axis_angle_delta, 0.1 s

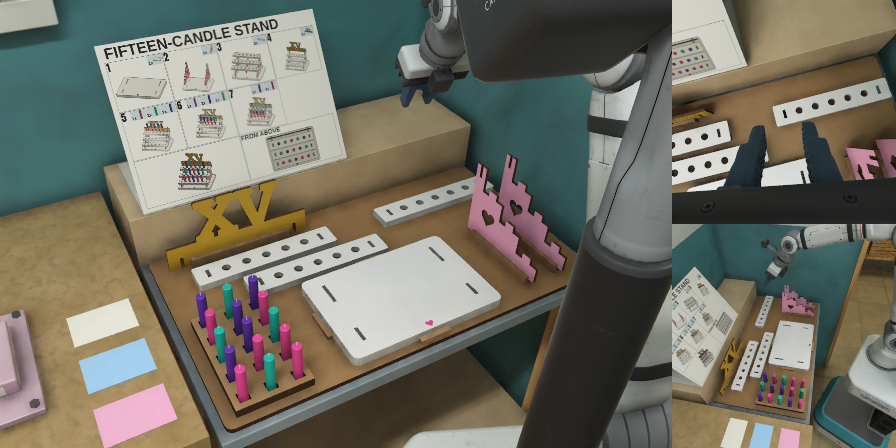R 653 112 1113, 49 12 -86, 24 -97 1, 30. Base. Camera -337 339 1609, 79 -7 -61, -8 -100 1

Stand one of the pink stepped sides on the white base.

position: -0.6 -1.7 -1.5; rotation: -0.26 0.92 0.30 3.3
